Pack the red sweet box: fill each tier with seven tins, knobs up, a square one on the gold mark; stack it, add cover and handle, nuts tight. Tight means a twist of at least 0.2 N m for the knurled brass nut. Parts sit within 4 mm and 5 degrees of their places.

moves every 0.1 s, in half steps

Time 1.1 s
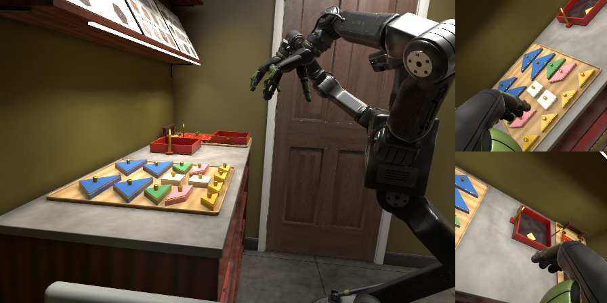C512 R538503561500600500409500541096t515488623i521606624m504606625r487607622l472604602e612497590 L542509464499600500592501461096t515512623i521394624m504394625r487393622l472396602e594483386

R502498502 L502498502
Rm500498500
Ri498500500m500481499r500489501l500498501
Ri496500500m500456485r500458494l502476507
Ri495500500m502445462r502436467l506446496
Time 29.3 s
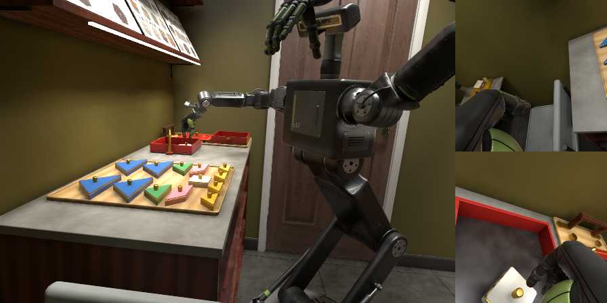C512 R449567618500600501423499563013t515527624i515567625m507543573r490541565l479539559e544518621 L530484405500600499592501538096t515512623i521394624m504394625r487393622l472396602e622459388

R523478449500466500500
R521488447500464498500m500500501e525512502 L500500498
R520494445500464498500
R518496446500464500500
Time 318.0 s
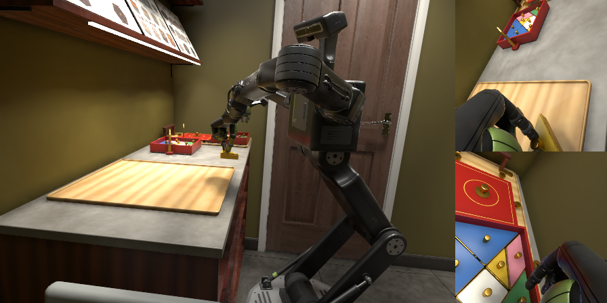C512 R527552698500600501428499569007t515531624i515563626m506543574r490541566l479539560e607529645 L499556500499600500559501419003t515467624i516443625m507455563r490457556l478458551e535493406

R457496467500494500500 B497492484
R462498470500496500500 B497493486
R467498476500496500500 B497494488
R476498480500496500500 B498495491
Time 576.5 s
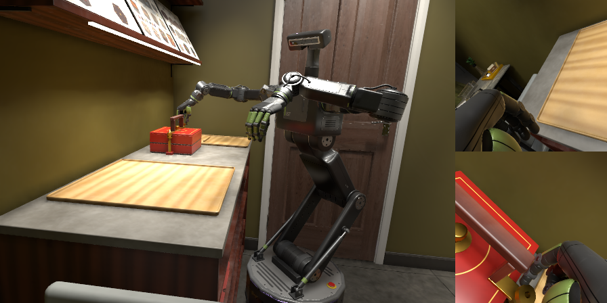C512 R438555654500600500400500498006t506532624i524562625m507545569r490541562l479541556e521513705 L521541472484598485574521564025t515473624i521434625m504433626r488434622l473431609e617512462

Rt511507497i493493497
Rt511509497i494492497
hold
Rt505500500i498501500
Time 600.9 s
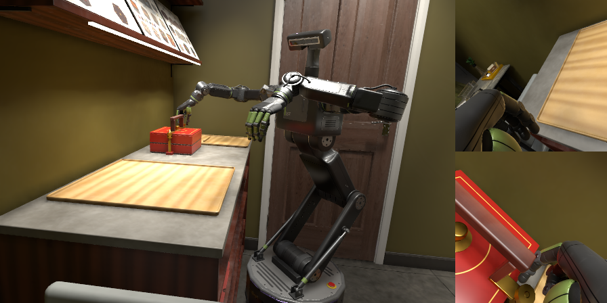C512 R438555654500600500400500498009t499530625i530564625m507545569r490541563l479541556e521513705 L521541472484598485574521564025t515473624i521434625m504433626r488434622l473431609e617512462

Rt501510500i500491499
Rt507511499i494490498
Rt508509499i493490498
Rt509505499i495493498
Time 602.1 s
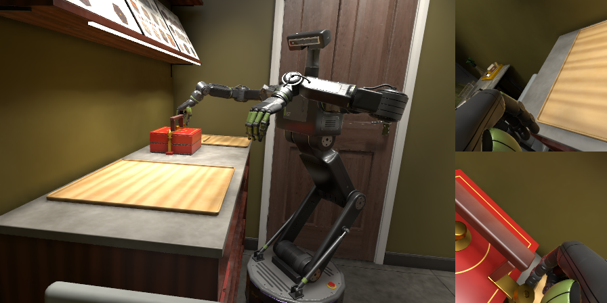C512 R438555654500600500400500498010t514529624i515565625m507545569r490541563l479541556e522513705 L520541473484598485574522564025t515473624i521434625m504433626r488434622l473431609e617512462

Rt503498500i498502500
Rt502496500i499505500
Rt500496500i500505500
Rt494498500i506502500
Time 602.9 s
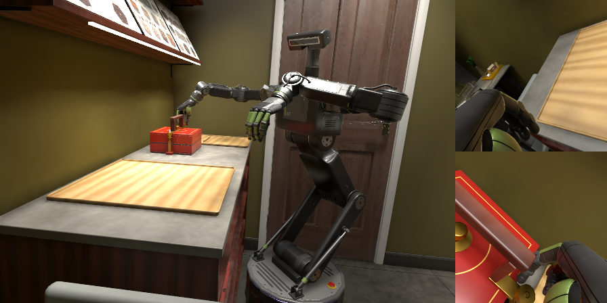C512 R438555654500600500400500498006t499532625i531563625m507545569r490541563l479541556e521513705 L521541472484598485574521564025t515473624i521434625m504433626r488434622l473431609e617512462

Rt505510499i496490498
Rt509510499i494490498
Rt509506500i495492498
Rt509505500i495493498
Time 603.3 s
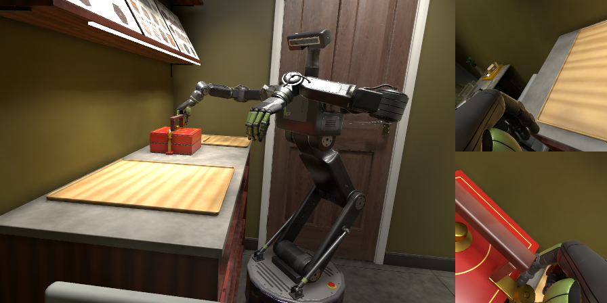C512 R438555654500600500400500498002t502536624i529560625m507545569r490541563l479541556e521513705 L521541472484598485574521564025t515473624i521434625m504433626r488434622l473431609e617512462

Rt509505499i494494497
Rt510505498i493494497
Rt511506498i493493497
Rt511507497i493493497
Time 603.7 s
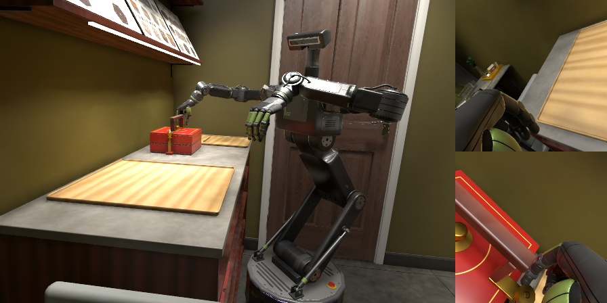C512 R438555654500600500400500498007t506532624i523563625m507545569r490541563l479541556e521513705 L521541472484598485574521564025t515473624i521434625m504433626r488434622l473431609e617512462

Rt511508497i494492497
Rt510509497
hold
Rt503499500i498501500
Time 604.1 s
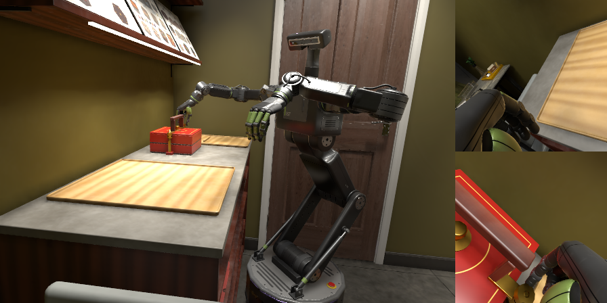C512 R438555654500600500400500498010t515530624i516565625m507545569r490541563l479541556e521513705 L521541473484598485574522564025t515473624i521434625m504433626r488434622l473431609e617512462

Rt502496500i498504500
Rt501495500i498505500
Rt496497500i503503500
Rt488501500i510500500
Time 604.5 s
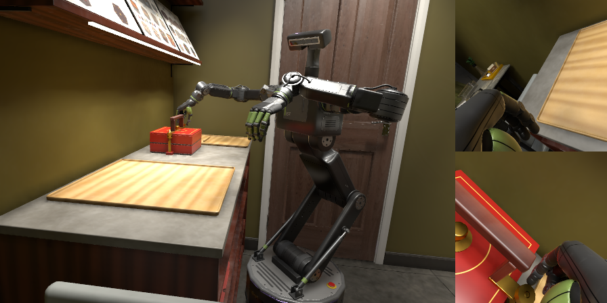C512 R438555654500600500400500498017t514525624i516569625m507545569r490541563l479541556e521513705 L521541472484598485574521564025t515473624i521434625m504433626r488434622l473431609e617512462

Rt484506500i515495500
Rt486508500i514493500
Rt494509499i506492499
Rt503510499i499490498
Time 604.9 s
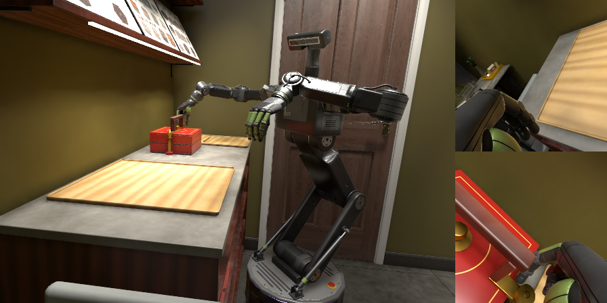C512 R438555654500600500400500498004t499534624i531562625m507545569r490541563l479541556e521513705 L521541472484598485574521564025t515473624i521434625m504433626r488434622l473431609e617512462

Rt508511499i494489498
Rt509506500
Rt508505500i495494499
Rt509504500i495494498
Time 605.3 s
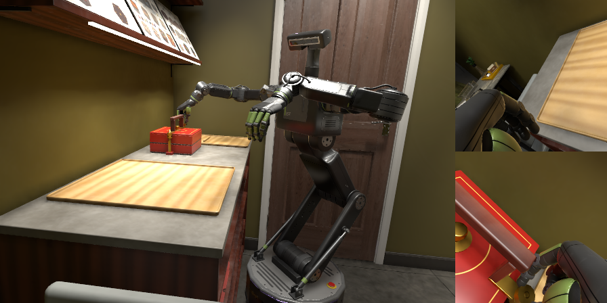C512 R438555654500600500400500498001t502536624i528560626m507545569r490541563l479541556e521513705 L521541472484598485574521564025t515473624i521434625m504433626r488434622l473431609e617512462

Rt509505499i494494497
Rt511505498i494494497
Rt511506498i493494497
Rt512507497i494493497
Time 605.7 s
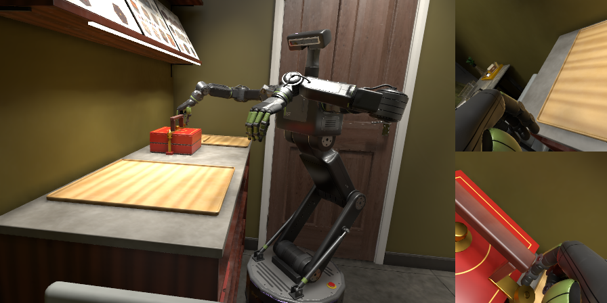C512 R438555654500600500400500498008t508531625i521563625m507545569r490541563l479541556e521513705 L521541472484598485574521564025t515473624i521434625m504433626r488434622l473431609e617512462

Rt511508497i494492497
Rt510510497
Rt505500500i497501500
Rt503498500i498504500
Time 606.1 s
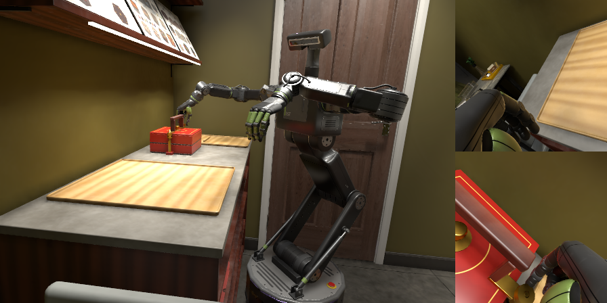C512 R438555654500600500400500498012t515528625i515566625m507545569r490541563l479541556e521513705 L521541472484598485574522564025t515473624i521434625m504433626r488434622l473431609e617512462

Rt502496499i499505500
Rt499497500i501504500
R502498500t492499500i508501500
Rt485504500i513496500
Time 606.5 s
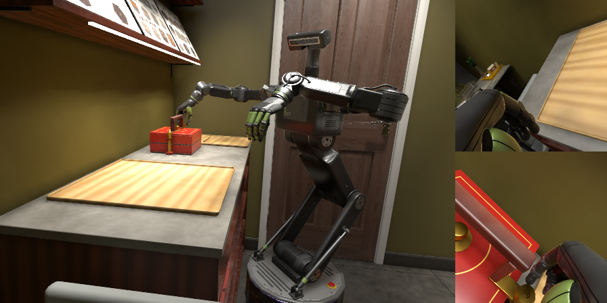C512 R438555654500600500400500498016t511526624i520569625m507545569r490541563l479541556e521513705 L521541472484598485574521564025t515473624i521434625m504433626r488434622l473431609e617512462

Rt484508500i515493500
Rt490508500i509492500
Rt499509500i501491499
Rt506510499i495490498
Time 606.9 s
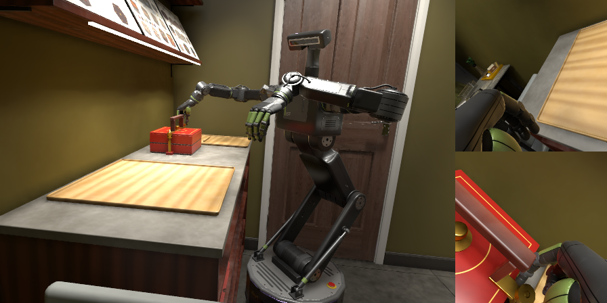C512 R438555654500600500400500498004t499534625i531561625m507545569r490541563l479541556e521513705 L521541472484598485574521564025t515473624i521434625m504433626r488434622l473431609e617512462

Rt509510498i494490497
Rt508505499i495493498
Rt509505500
Rt510505499i495494497
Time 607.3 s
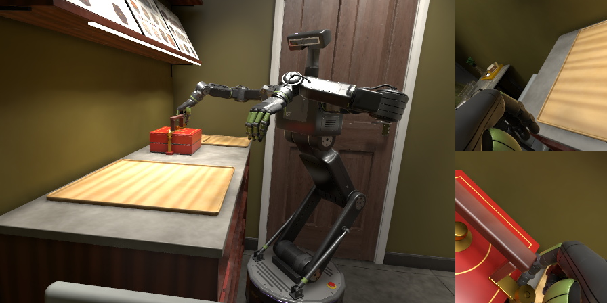C512 R438555654500600500400500498002t502535624i528560625m507545569r490541563l479541556e521513705 L521541472484598485574521564025t515473624i521434625m504433626r488434622l473431609e617512462

Rt511505498i494494497
Rt512505498i493494497
Rt512506498i493493498
Rt511508498i493492498
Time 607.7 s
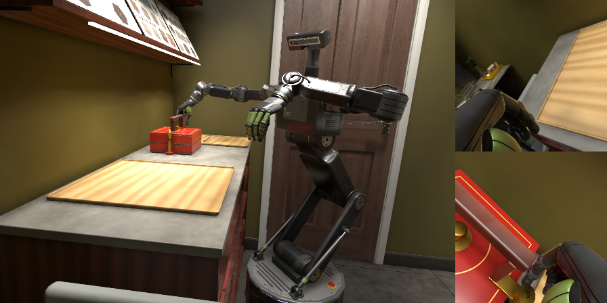C512 R438555654500600500400500498009t509530624i520564626m507545569r490541563l479541556e521513705 L521541472484598485574521564025t515473624i521434625m504433626r488434622l473431609e617512462

Rt511510497
hold
Rt505499500i498502500
Rt504496500i499505500
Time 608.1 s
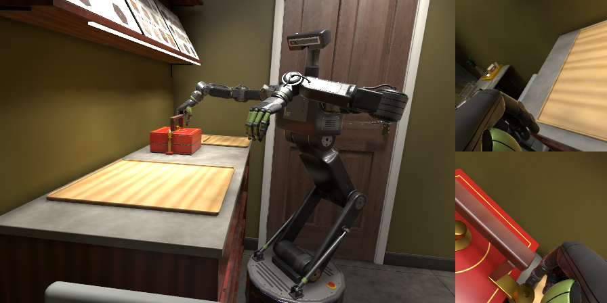C512 R438555655500600500400500498012t514528625i515566626m507545569r490541563l479541556e522513705 L521541473484598485574522564025t515473624i521434625m504433626r488434622l473431609e617512462

Rt502496500
Rt496498499i505503499
Rt487502499i511499499
Rt484506500i515494500
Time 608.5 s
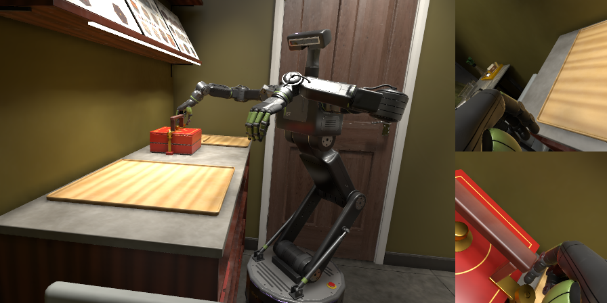C512 R438555654500600500400500498015t507526624i523568625m507545569r490541563l479541556e521513705 L521541472484598485574521564025t515473624i521434625m504433626r488434622l473431609e617512462

Rt487508500i511492500
Rt496509500i505492499
Rt504510499i497491498
Rt508511499i494490498
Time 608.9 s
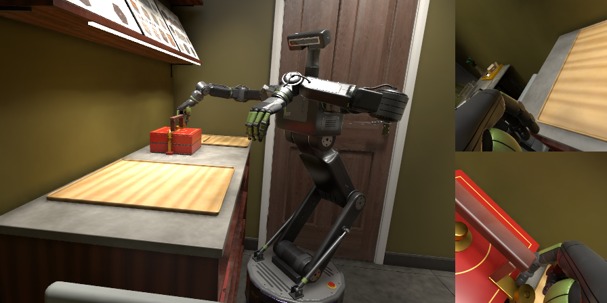C512 R438555654500600500400500498002t501536624i530560625m507545569r490541563l479541556e521513705 L521541472484598485574521564025t515473624i521434625m504433626r488434622l473431609e617512462

Rt509506500i495492499
Ri495493498
Rt509505499
Rt510505499i494494497
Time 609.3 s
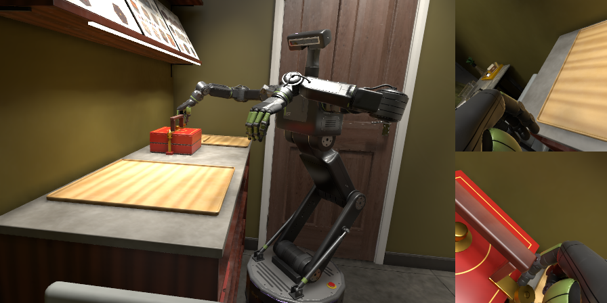C512 R438555654500600500400500498003t502534624i527560625m507545569r490541563l479541556e521513705 L521541472484598485574521564025t515473624i521434625m504433626r488434622l473431609e617512462

Rt511505498i493494497
Rt512506498i493494497
Rt512507497i493493497
Rt512508497i494492497
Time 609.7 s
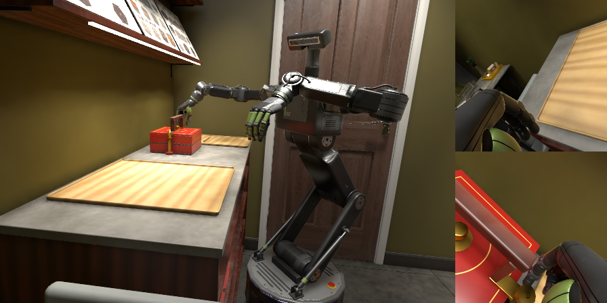C512 R438555654500600500400500498009t509530624i519564625m507545569r490541563l479541556e521513705 L521541472484598485574521564025t515473624i521434625m504433626r488434622l473431609e617512462

Rt511510498
Rt507499500i498501500
Rt504497500i499504500
Rt503496500i499505500
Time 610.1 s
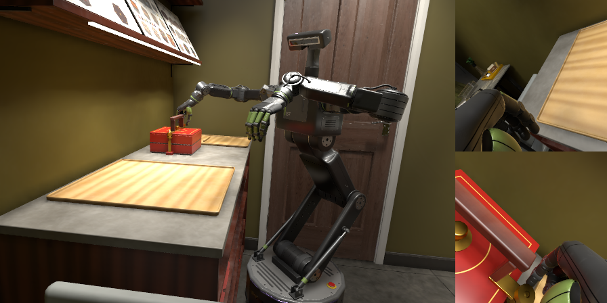C512 R438555654500600500400500498013t516528624i515567625m507545569r490541563l479541556e521513705 L521541472484598485574522564025t515473624i521434625m504433626r488434622l473431609e617512462

Rt497497500i502504500
Rt490500500i509501500
Rt484504500i514496500
Rt485508500i514492500
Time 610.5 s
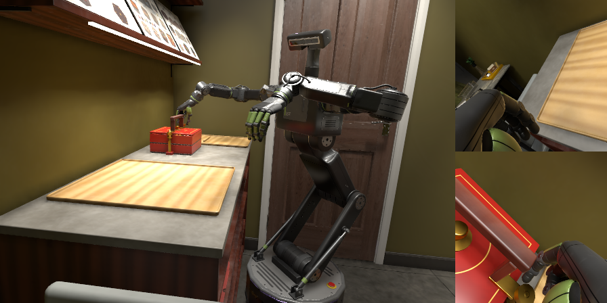C512 R438555654500600500400500498013t504528624i526567625m507545569r490541563l479541556e521513705 L521541472484598485574521564025t515473624i521434625m504433626r488434622l473431609e617512462

Rt492509500i508492500
Rt501510500i500491499
Rt508511499i495490498
Rt509509499i494490498
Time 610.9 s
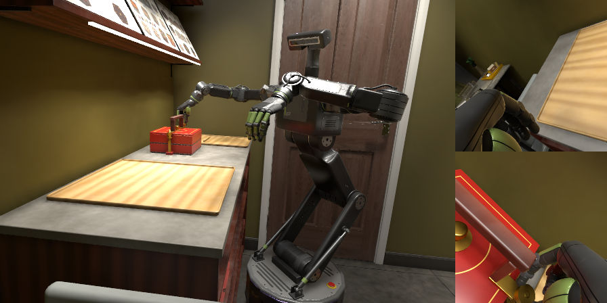C512 R438555654500600500400500498000t501537624i529559625m507545569r490541563l479541556e521513705 L521541472484598485574521564025t515473624i521434625m504433626r488434622l473431609e617512462

Rt508505499i495493498
Rt508504499
Rt510504499i495494497
Rt511504499i494495497
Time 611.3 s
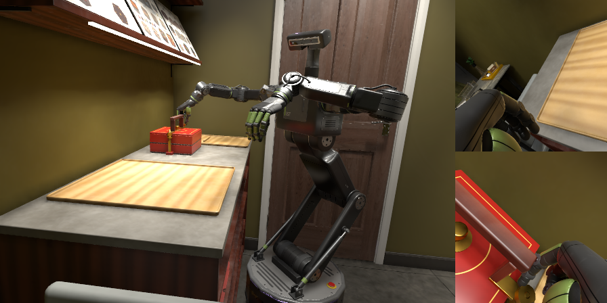C512 R438555654500600500400500498002t502535624i527560625m507545569r490541563l479541556e521513705 L520541472484598485574521564025t515473624i521434625m504433626r488434622l473431609e617512462

Rt512505498i492495497
Rt513506498i492494497
Rt513507498i493493498
Rt513508498
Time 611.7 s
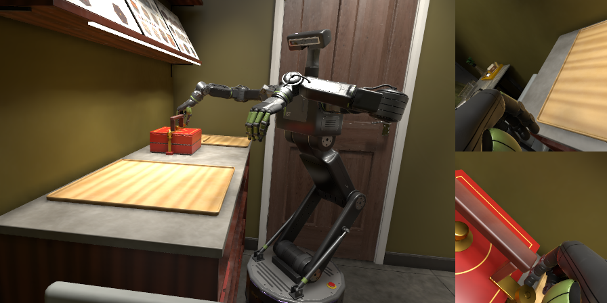C512 R438555654500600500400500498009t509531624i517565625m507545569r490541563l479541556e521513705 L521541472484598485574521564025t515473624i521434625m504433626r488434622l473431609e617512462

hold
Rt507497500i498503500
Rt505495500i498505500
Rt502496500i500505500
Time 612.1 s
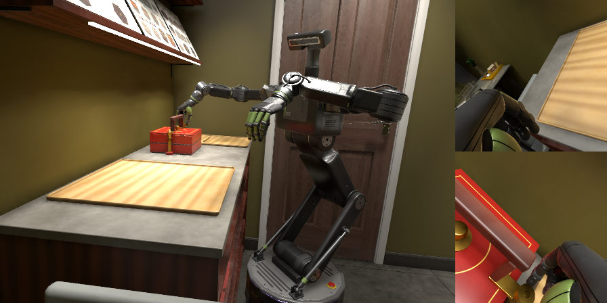C512 R438555654500600500400500498015t516527624i515568626m507545569r490541563l479541556e522513705 L521541472484598485574522564025t515473624i521434625m504433626r488434622l473431609e617512462

Rt493498500i506502500
Rt486503500i512497500
Rt484507500i515493500
Rt489509499i511492499
